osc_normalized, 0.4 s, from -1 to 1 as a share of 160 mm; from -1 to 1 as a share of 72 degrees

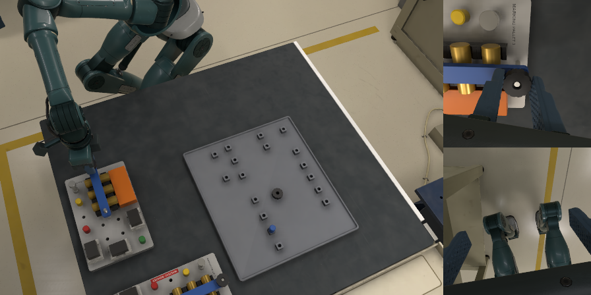R 416 -29 228, 0 0 -100, 0 -100 0, 110. L 430 459 78, 0 1 -100, -46 -89 -1, 29. Base. Camera 516 1039 1034, -35 -37 -86, -77 63 4

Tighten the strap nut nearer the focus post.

[0.000, 0.000, 0.000, 0.000, 0.000, 0.000, -1.00, 0.000, 0.000, 0.000, 0.000, 0.004, -0.476, 0.52, 0.000, 0.000, 0.000]
